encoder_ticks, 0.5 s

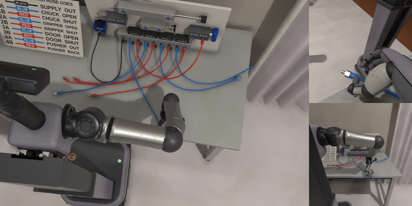R joints 116 100 18 100 88 86 75, 119 -434 800, -42 -44 -80, -53 83 -18, 14, tips 14 21 90, 14 58 92, 5 37 62, -9 34 55. Torso joints 829. Base. Camera -178 -425 2281, 30 4 -95, 9 -100 -2
3372,3186,2252,3181,3054,3027,2904,14,14,21,90,14,58,92,5,37,62,-9,34,55,829,0,0,2048

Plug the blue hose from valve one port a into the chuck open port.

3320,3304,2364,3210,2982,3009,2820,14,14,21,90,14,57,91,5,37,62,-9,33,55,829,0,0,2048
